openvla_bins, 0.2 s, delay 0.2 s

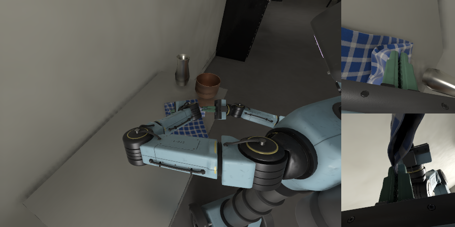R 188 -26 850, -98 -4 -22, -2 100 -9, 3. L 13 -7 869, -41 0 91, -9 -100 -3, 3. Camera 743, -1 -68 -73

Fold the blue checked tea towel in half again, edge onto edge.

128 128 128 128 128 128 0 128 128 128 128 128 128 0
